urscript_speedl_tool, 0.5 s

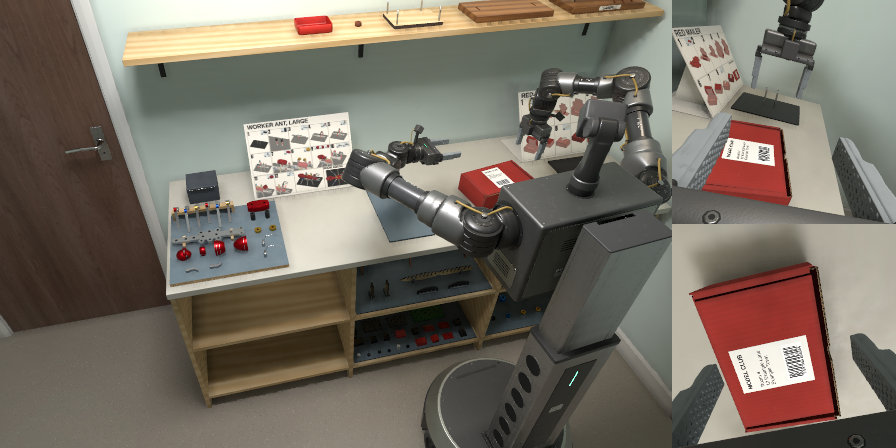R 729 1021 1583, -2 100 2, 39 3 -92, 100. L 407 949 1478, 95 5 30, 30 -1 -95, 80. Base. Camera 2037, 0 66 75, 100 0 0

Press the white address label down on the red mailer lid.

speedl(in_tool([0.027, 0.010, -0.021, -0.01, 0.01, 0.00]), a=5) # right
rq_move(24) # right
speedl(in_tool([0.000, 0.000, 0.000, 0.00, 0.00, 0.00]), a=5) # left
rq_move(70) # left
set_base([0.000, 0.000, 0.000])
